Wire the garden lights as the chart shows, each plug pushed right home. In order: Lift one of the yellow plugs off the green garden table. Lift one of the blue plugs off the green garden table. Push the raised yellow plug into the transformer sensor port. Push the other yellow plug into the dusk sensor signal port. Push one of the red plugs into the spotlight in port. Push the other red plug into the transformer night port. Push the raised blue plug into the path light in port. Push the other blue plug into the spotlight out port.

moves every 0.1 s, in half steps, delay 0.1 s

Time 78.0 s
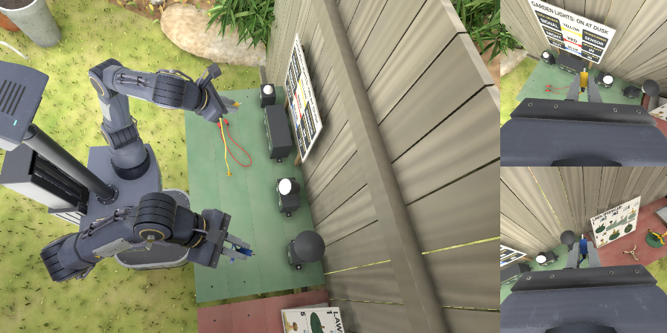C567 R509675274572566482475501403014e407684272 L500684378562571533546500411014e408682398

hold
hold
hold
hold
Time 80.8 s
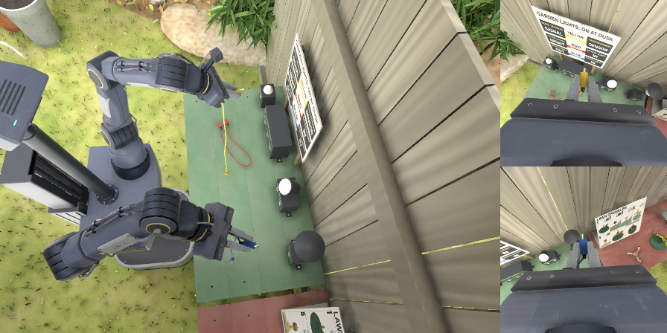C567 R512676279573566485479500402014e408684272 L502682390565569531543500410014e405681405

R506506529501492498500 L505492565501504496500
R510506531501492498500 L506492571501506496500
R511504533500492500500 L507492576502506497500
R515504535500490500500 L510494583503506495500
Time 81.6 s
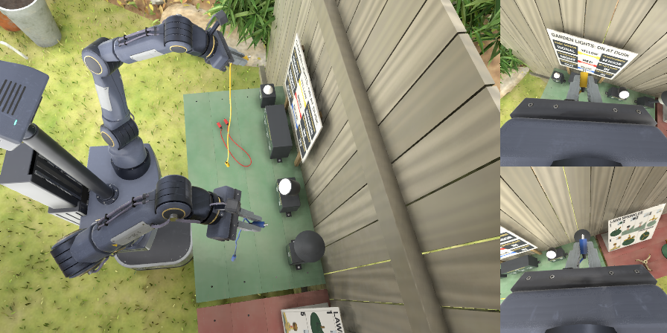C567 R517679292575566493491500400014e412684274 L507680420572565527535500406014e399682418

R513508536500490500500 L513500585501506496500
R512506535500490500500 L510500583502506497500
R513504534500490500500 L506500578503506495500
R514506529501492498500 L506500568502506494500
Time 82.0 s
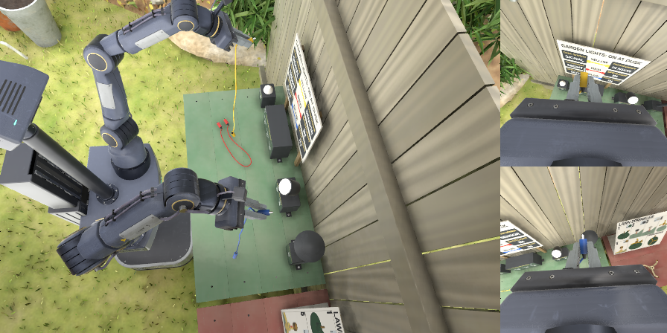C567 R521681300576565499498500400014e415685276 L510680438575562524530500405014e399683421

R511506525501494498500e516504499 L507500563501506496500
R507506525501494498500e516504499 L508500557501504496500
R507506522500494500500 L507500552501504496500
R505504521498494499500 L505502548
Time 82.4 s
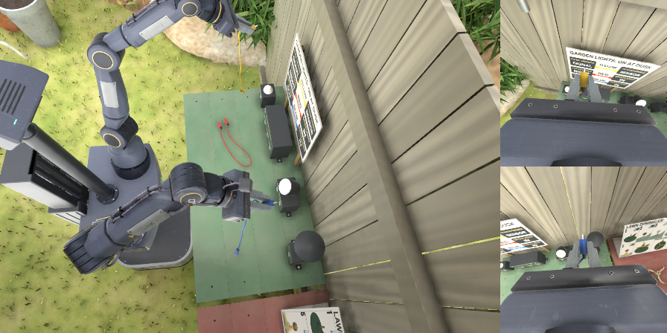C567 R524682305576565503503501400014e418685276 L512681452578559521527500404014e400684424

R504500518498494499500 L506504541501504498500
R505502513 L506504533
R505502511501496498500 L502504531501502498500
R503502510 L501502526500502497500
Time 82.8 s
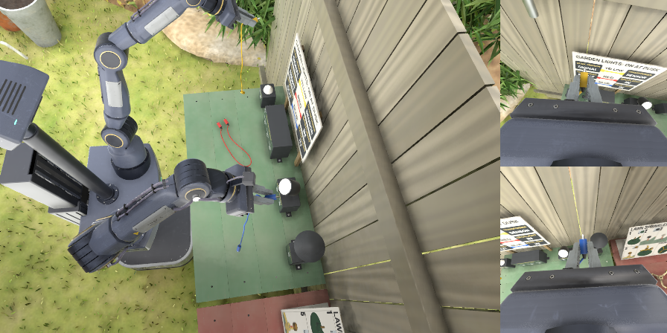C567 R525683309576565505507500400014e420686277 L514682461579558520524500403014e403685425

R503500507500498500500 L501502520
R501500506 L501502513501500498500
R500500503 L501502506
R498498499
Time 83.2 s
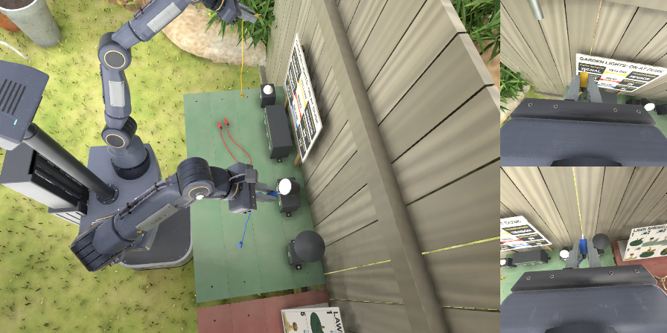C567 R527684311576565506509500400014e422686278 L515682465580557519523500403014e405686427

L496496499
hold
hold
hold
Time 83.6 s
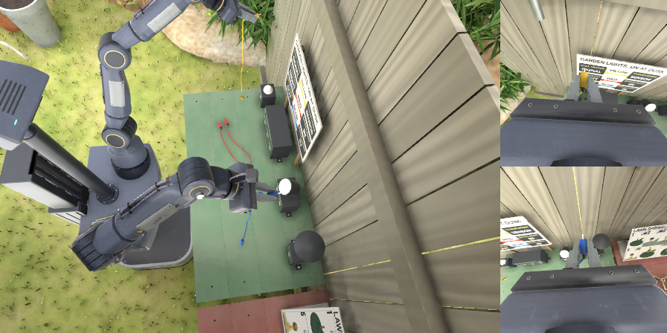C567 R527684311576565506509500400014e422686278 L515683466580557519523500403014e405686427

hold
hold
R495500497 L497498498
L497498498500502500500
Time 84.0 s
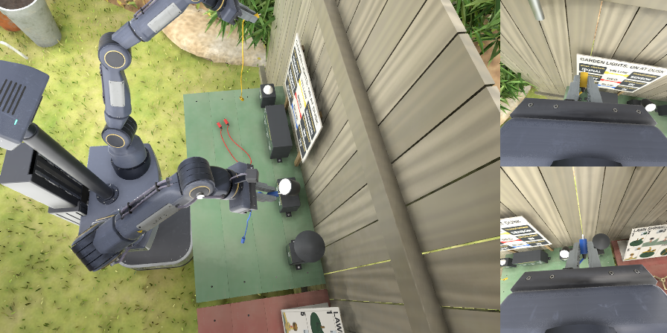C567 R527684311576565506509500400014e422686278 L515683466580557519523500403014e405686427

R497498498
hold
hold
L497498498
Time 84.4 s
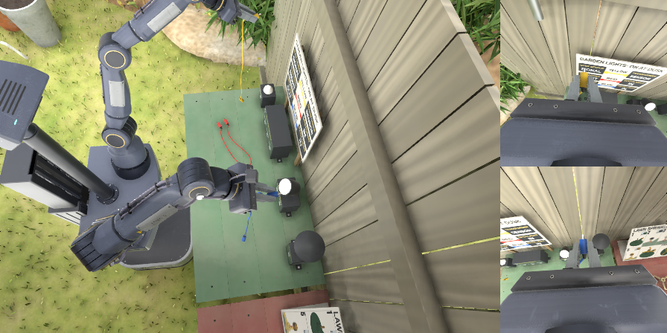C567 R527684311576565506509500400014e421686278 L515683466580557519522500403014e405686427

hold
hold
hold
hold
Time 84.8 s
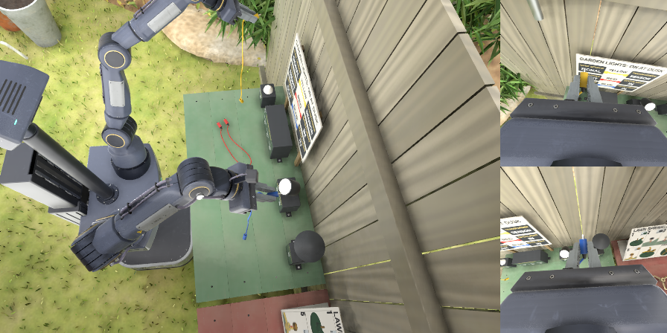C567 R527684311576565506509500400014e421686278 L515683466580557519522500403014e405686427

hold
hold
hold
hold
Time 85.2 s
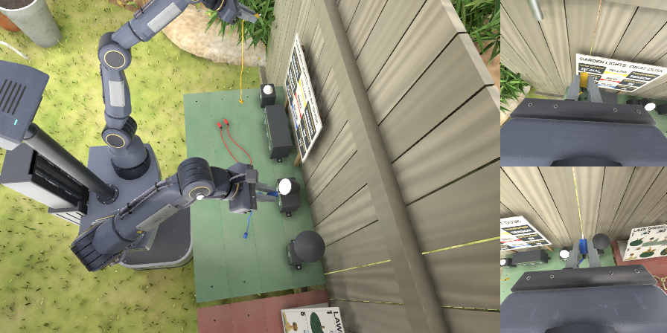C567 R527684311576565506509500400014e421686278 L515683466580557519522500403014e405686427

hold
hold
hold
hold
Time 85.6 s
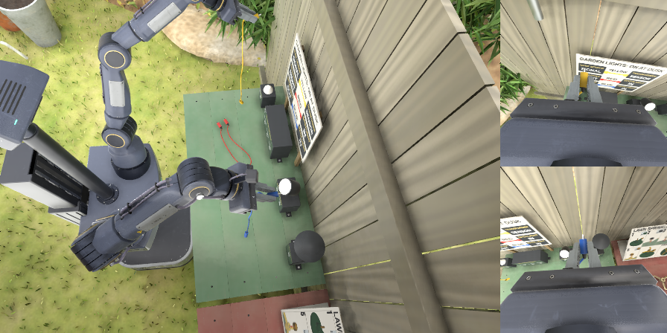C567 R527684311576565506509500400014e421686278 L515683466580557519522500403014e405686427

hold
hold
hold
hold
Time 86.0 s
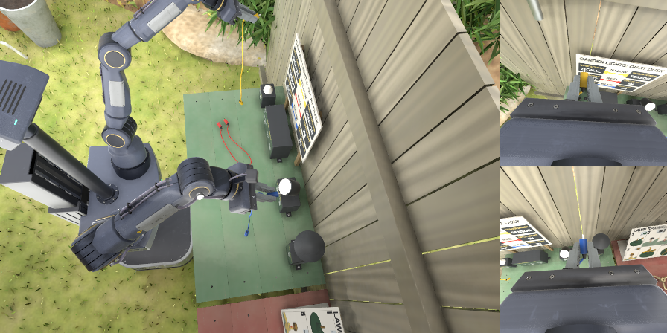C567 R527684311576565506509500400014e421686278 L515683466580557519522500403014e405686427

hold
hold
hold
hold
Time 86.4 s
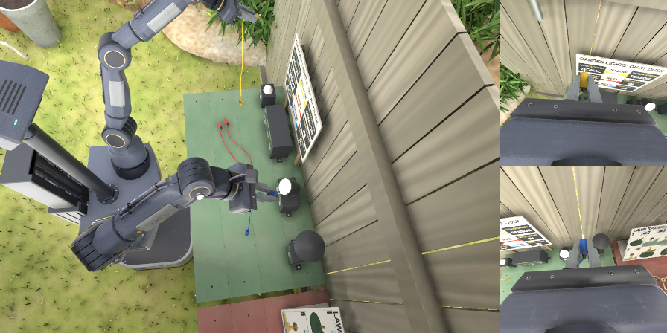C567 R527684311576565506509500400014e421686278 L515683466580557519522500403014e405686427

hold
hold
hold
hold
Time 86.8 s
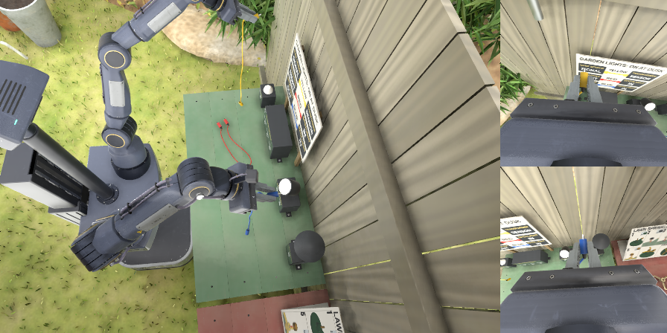C567 R527684311576565506509500400014e421686278 L515683466580557519522500403014e405686427

hold
hold
hold
hold
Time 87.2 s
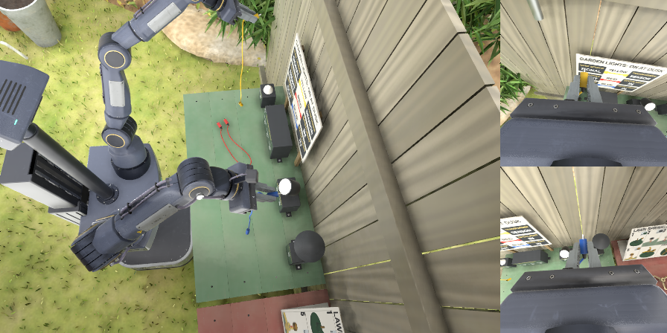C567 R527684311576565506509500400014e421686278 L515683466580557519522500403014e405686427

hold
hold
hold
hold
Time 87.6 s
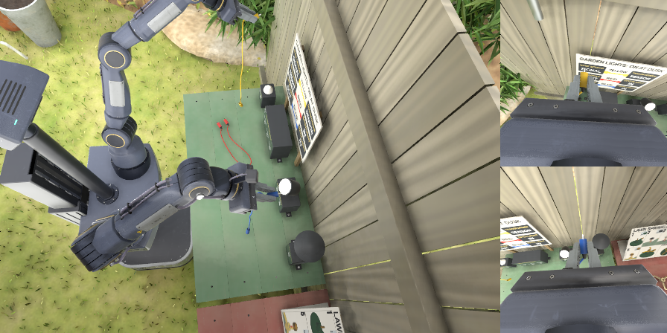C567 R527684311576565506509500400014e421686278 L515683466580557519522500403014e405686427

hold
hold
hold
hold
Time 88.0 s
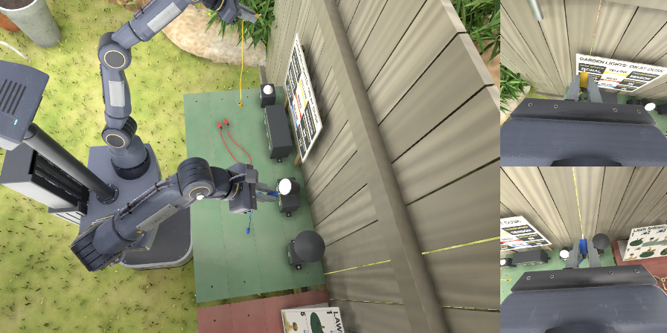C567 R527684311576565506509500400014e421686278 L515683466580557519522500403014e405686427

R492506497 L491506499499500502500
R485514497502498501500 L482516497
R476520495 L473524500499500504500
R469524495500498503500 L464526502499502509500
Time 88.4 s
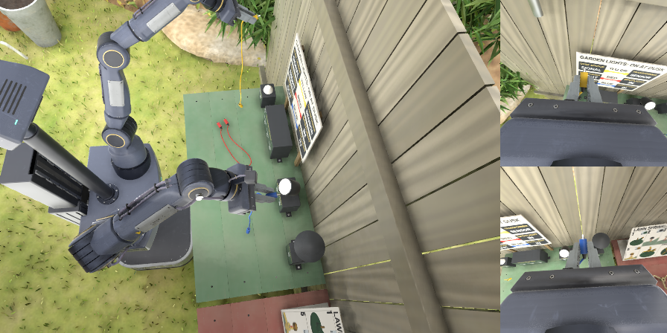C567 R526685311576565507509500400014e420686276 L514684466579558518523500403014e402686427

R461528492 L460530504497502510500
R457528492499500504500 L455528505499502509500
R450524487501498506500 L448524505499502509500
R450522484500498507500 L443520504499504509500
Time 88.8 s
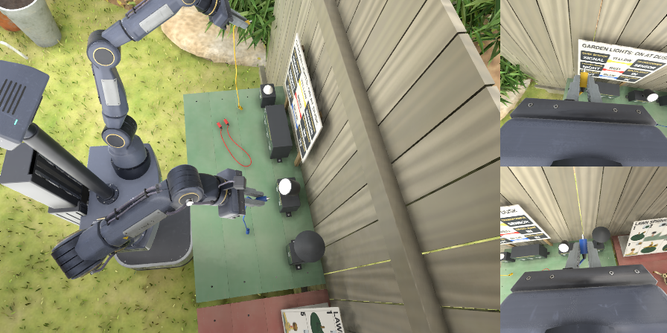C567 R519691310575566507510500400014e411685273 L506690466576563517521500402014e395685427

R449520481500498507500 L442520503497504510500
R450522484500498507500 L442522503499502509500
R453522486500498507500 L444522502497502508500
R456526489498500506500 L448524500497502508500
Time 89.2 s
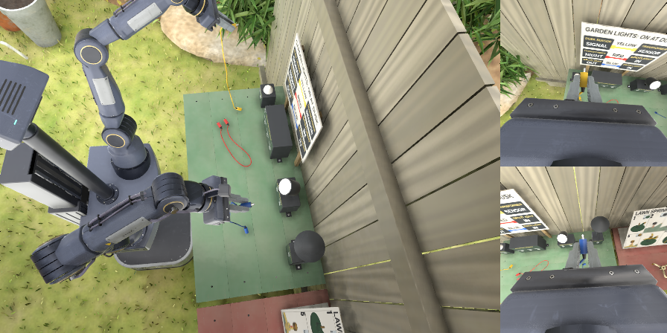C567 R509696307572569509511501401014e401684270 L495695467572568514519500402014e386684428

R459528488498500506500 L450528501499502509500
R459530488498498506500 L450532501500504507500
R462532488501498506500 L450534501500502507500
R465536487501498506500 L453538501498502506500
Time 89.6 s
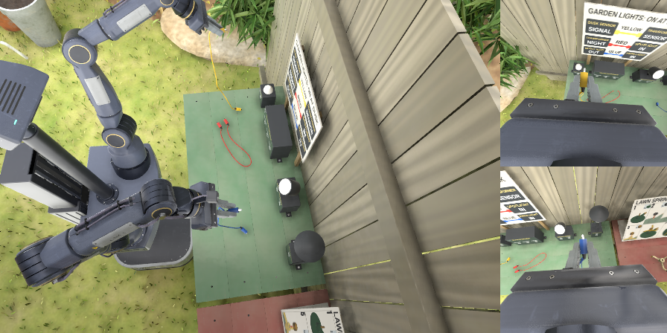C567 R502701305569572508512500401014e393685269 L486700468569571513518500402014e378685427

R466538489498500506500 L457540499498502506500
R467540491498500506500 L458542500498502506500
R471538492499500504500 L464540499500502507500
R477534491500498503500 L470534501
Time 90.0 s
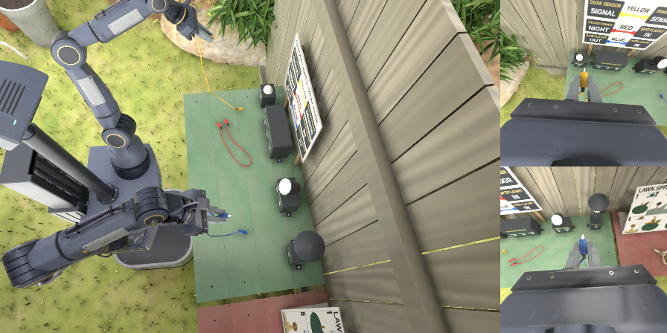C567 R494710302566575508513500401014e385686268 L475710468566574511516500401014e369686427

R481526492500498503500 L478528499499502504500
R485518494500500503500 L484518498
R491510496 L491508499
hold
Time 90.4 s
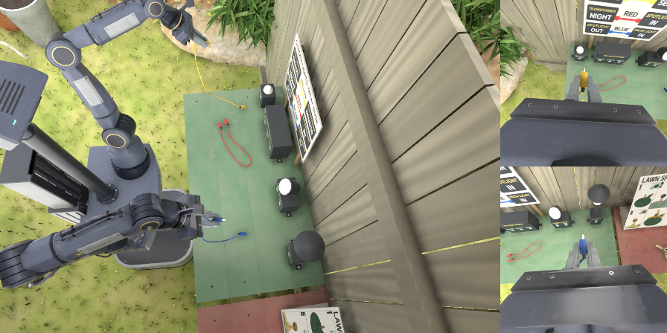C567 R490716301564576509513501401014e381687268 L471716468564576509515500401014e366686426

hold
hold
hold
hold
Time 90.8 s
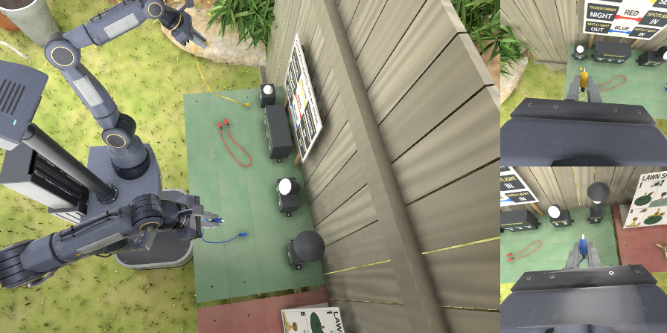C567 R489716301564577509513501401014e380687268 L470716468564576509515500401014e365686426

R500498500 L501500498
hold
hold
hold
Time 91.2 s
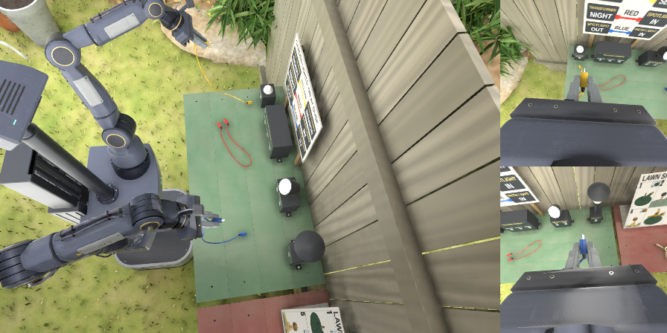C567 R490716301564577509513501401014e381687268 L471717468564576509515500401014e366686426

hold
hold
hold
hold
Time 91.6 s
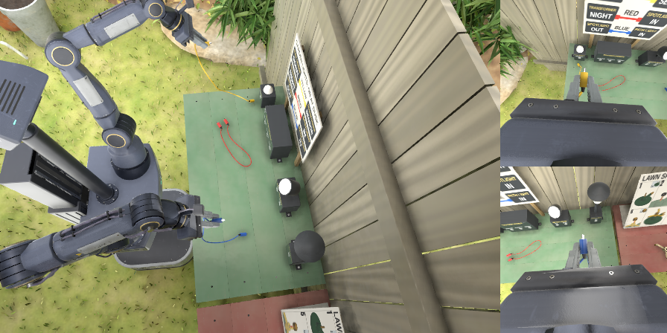C567 R490716301564577509513501401014e381687268 L471717468564576509515500401014e366686426

hold
hold
hold
hold
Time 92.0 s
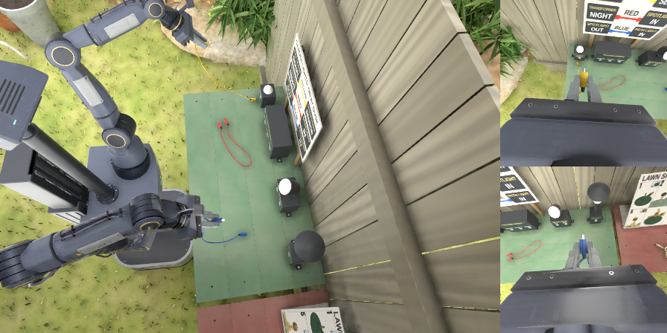C567 R490716301564577509513501401014e381687268 L471717468564576509515500401014e366686426

hold
hold
hold
hold
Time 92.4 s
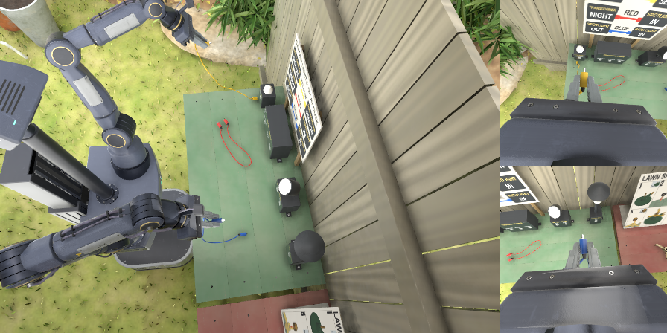C567 R490716301564577509513501401014e381687268 L471717468564576509515500401014e366686426

hold
hold
hold
hold
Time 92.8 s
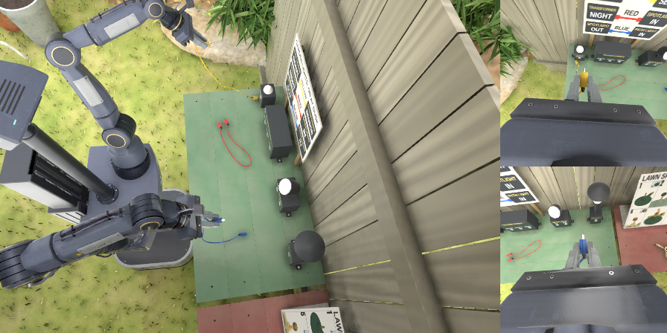C567 R490716301564577509513501401014e381687268 L471717468564576509515500401014e366686426

hold
hold
hold
hold
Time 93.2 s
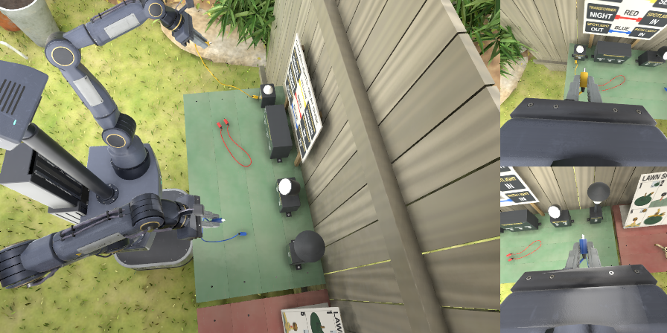C567 R490716301564577509513501401014e381687268 L471717468564576509515500401014e366686426

hold
hold
hold
hold
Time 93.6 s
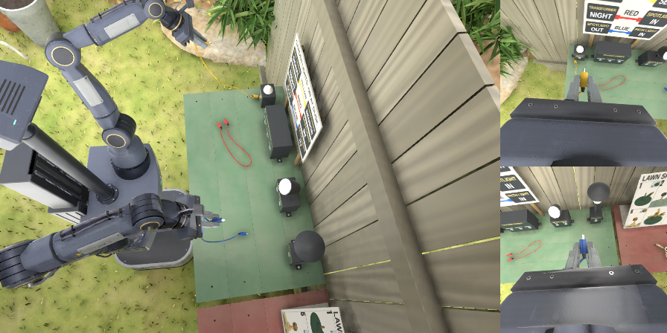C567 R490716301564577509513501401014e381687268 L471717468564576509515500401014e366686426

hold
hold
hold
hold
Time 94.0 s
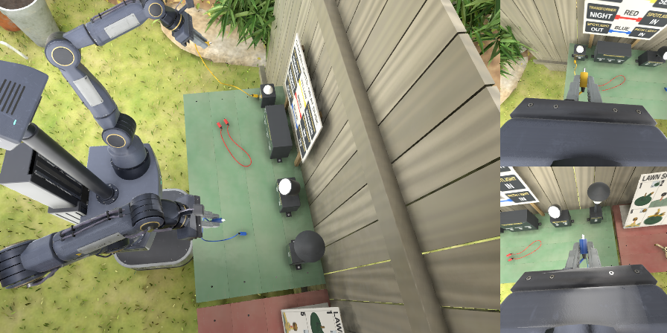C567 R490716301564577509513501401014e381687268 L471717468564576509515500401014e366686426

hold
hold
hold
hold
